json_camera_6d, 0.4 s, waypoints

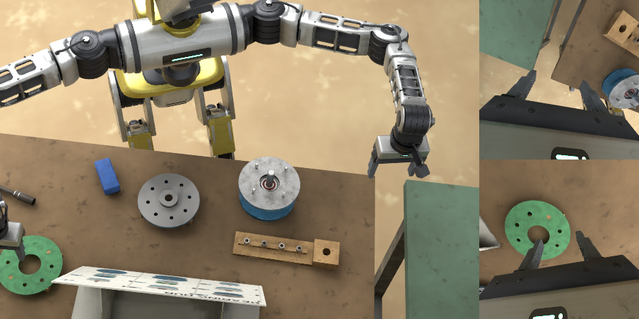R -530 212 1730, -5 53 85, -100 -9 0, 64. L 352 27 1777, -6 53 84, -99 5 -10, 85. Base. Camera 2466, 6 -53 -84
{"right": {"position": [-0.530, 0.212, 1.730], "rotation": [-0.078, 0.845, -0.529, -0.996, -0.095, -0.005], "gripper": 0.064}, "left": {"position": [0.352, 0.027, 1.777], "rotation": [0.096, 0.845, -0.526, -0.994, 0.050, -0.102], "gripper": 0.085}, "base": [0.000, 0.000, 0.000]}

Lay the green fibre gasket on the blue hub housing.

{"right": {"position": [-0.535, 0.237, 1.762], "rotation": [-0.078, 0.845, -0.529, -0.995, -0.095, -0.004], "gripper": 0.064}, "left": {"position": [0.352, 0.027, 1.777], "rotation": [0.097, 0.845, -0.526, -0.993, 0.050, -0.103], "gripper": 0.085}, "base": [0.000, 0.000, 0.000]}
